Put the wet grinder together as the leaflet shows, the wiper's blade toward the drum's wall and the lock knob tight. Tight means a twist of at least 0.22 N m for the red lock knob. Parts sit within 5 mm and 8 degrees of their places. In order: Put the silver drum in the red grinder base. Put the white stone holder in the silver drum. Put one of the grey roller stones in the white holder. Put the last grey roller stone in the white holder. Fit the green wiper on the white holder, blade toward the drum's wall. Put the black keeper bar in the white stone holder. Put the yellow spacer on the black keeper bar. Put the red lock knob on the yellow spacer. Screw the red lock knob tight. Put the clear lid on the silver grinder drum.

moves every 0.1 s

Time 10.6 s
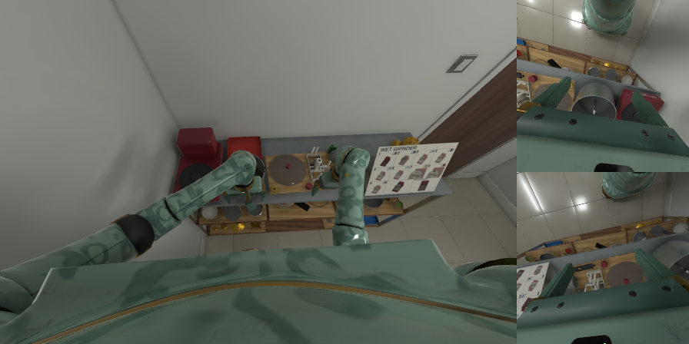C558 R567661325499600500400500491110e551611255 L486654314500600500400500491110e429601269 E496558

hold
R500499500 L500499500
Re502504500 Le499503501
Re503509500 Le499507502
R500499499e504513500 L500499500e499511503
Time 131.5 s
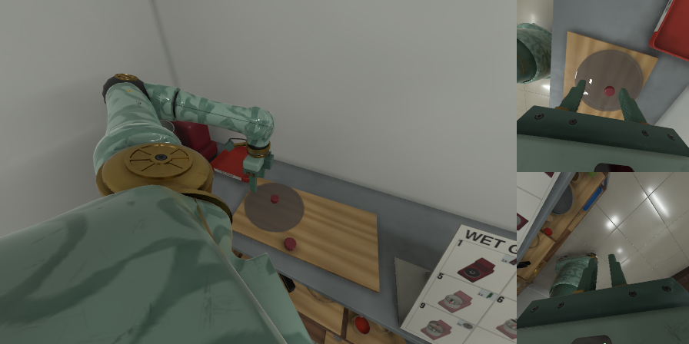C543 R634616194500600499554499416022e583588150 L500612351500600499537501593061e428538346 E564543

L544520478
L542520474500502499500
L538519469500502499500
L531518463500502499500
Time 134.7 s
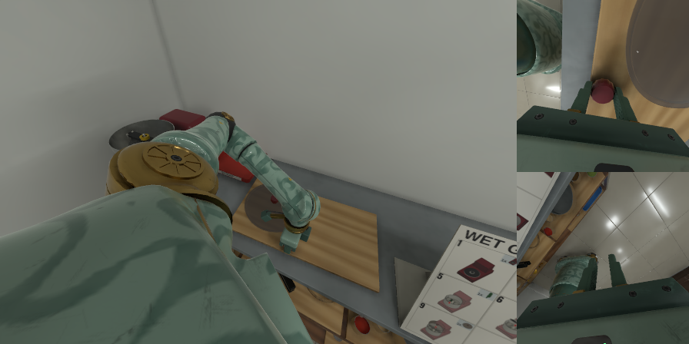C543 R634616194500600499554499416022e583588150 L524646315500600499543501590039e471562356 E564543

L500500500500500500490
L500500500500500500490
hold
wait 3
L500492500
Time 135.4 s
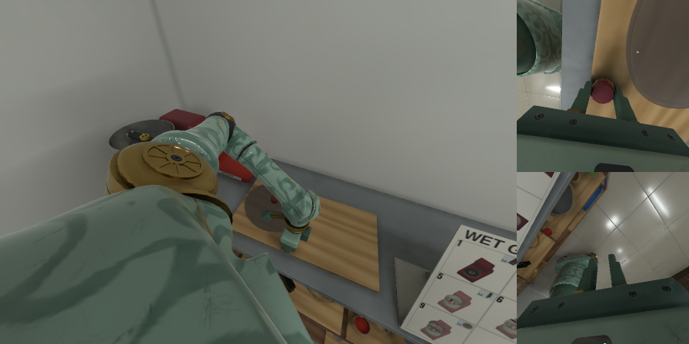C543 R634616194500600499554499416022e583588150 L524645315500600499543501590039e471562356 E564543

L499484500
L498474504500498500500
L496466511500494500500
L492469524500482500500
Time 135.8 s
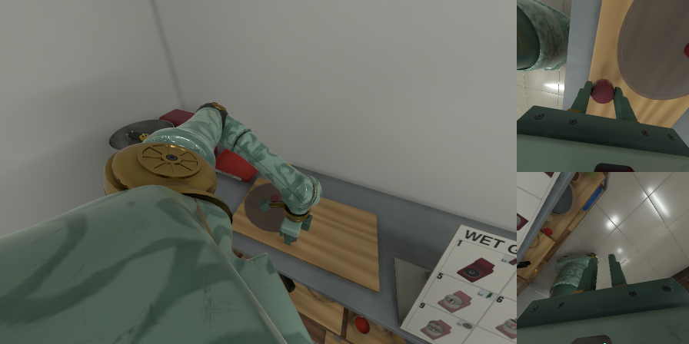C543 R634616194500600499554499416022e583588150 L523635317500600499539500592039e467557357 E564543

L489476535500471500500
L487483539500467500500
L487486537500466500500
L485487531500466501500
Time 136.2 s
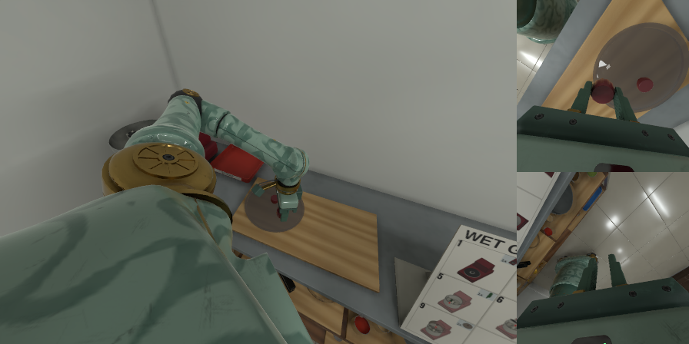C543 R634616194500600499554499416022e583588150 L517626334501600499487501599039e453548357 E564543

L482487527500466500500
L477486524500466500500
L473484524500467500500
L470482523500467500500
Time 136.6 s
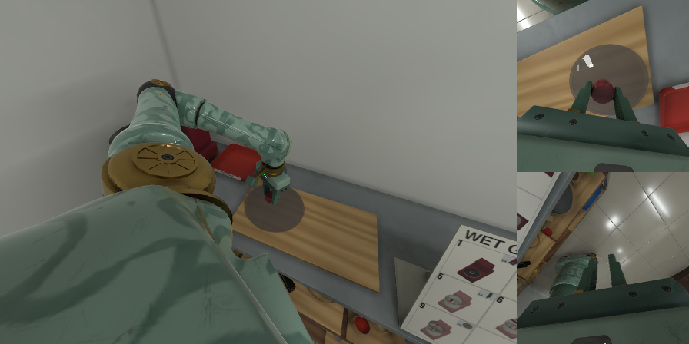C543 R634616194500600499554499416022e583588150 L506620345501600499440501580039e440542353 E564543

L466480523500466501500e464487482
L462478521500467501500
L458476520500467500500
L453476519500468501500
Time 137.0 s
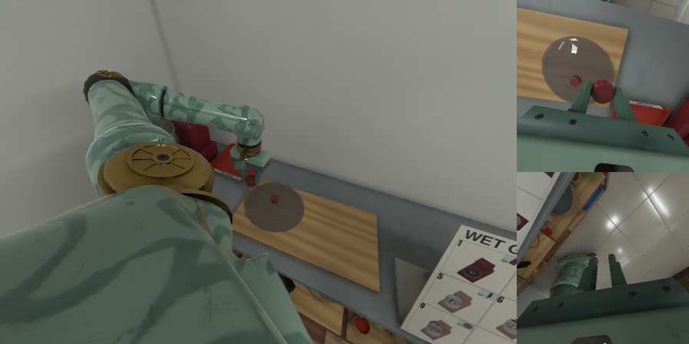C543 R634616194500600499554499416022e583588150 L492611353501600500411501546039e422535342 E564543

L451477517500470501500e463485465
L451479515500471500500e468487464
L452479514500471500500e472486464
L453480513500469501500e479485467
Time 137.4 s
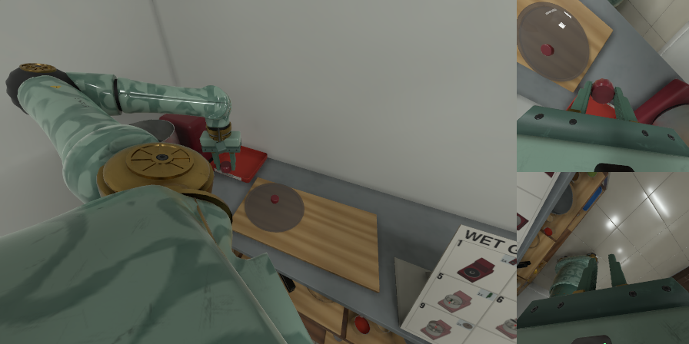C543 R634616194500600499554499416022e583588150 L468600361501600500400501496039e408529326 E564543

L454480513500467501500e483484469
L455479513500467501500e487483472
L455478513500466500500e491482475
L456480514500466500500e494483478
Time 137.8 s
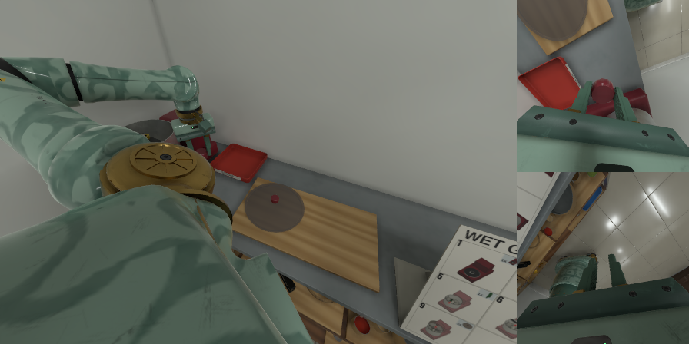C543 R634616194500600499554499416022e583588150 L448591366501600501415501448039e402522313 E564543

L457482514500467501500e497484483
L456485516500467501500e500486488
L454489518500466500500e501488492
L454493520500466500500e503491499
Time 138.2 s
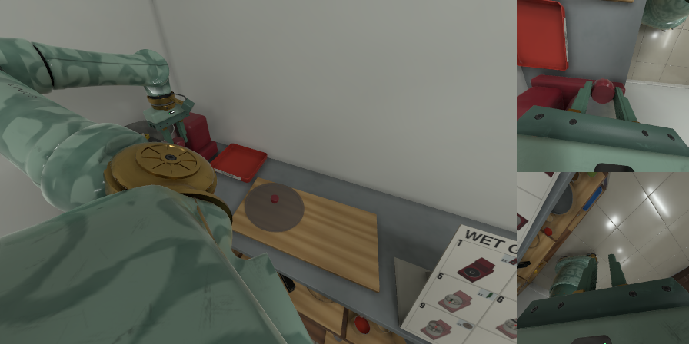C543 R634616194500600499554499416022e583588150 L429585373501600500452501413039e402516308 E564543

L456496522500466501500e504494505
L457499525500466501500
L457501526501467501500
L456501527501466501500
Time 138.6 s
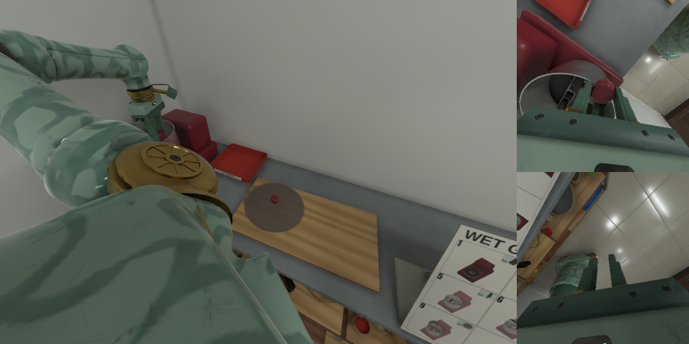C543 R634616194500600499554499416022e583588150 L410585384500600500501500400039e404514312 E564543

L456502528501466501500
L459503528501468501500e511513527
L462504526501471501500e512518529
L468504521500476501500e512522526
